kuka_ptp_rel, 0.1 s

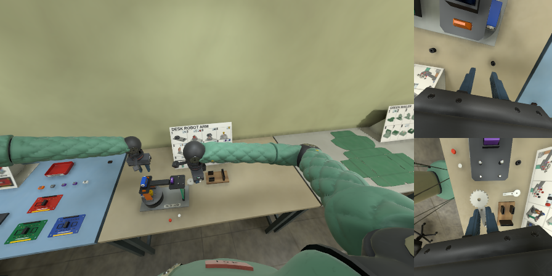R joints 55 33 -79 128 -120 100 -10, 509 -10 217, 0 0 -100, 99 16 0, 13. L joints 88 54 -119 113 75 -62 61, 653 286 146, -1 0 -100, 4 100 0, 34. Torso joints 930. Base. Camera 146 -10 844, 72 -10 -69, -14 -99 0

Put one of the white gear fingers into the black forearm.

R: PTP_REL {A1 1.64, A2 -1.82, A3 -1.16, A4 -0.82, A5 1.03, A6 -0.26, A7 4.48}
R: GRIP(0.4)
L: PTP_REL {A1 0.02, A2 -0.02, A3 0.01, A4 0.05, A5 -0.02, A6 -0.05, A7 0.07}
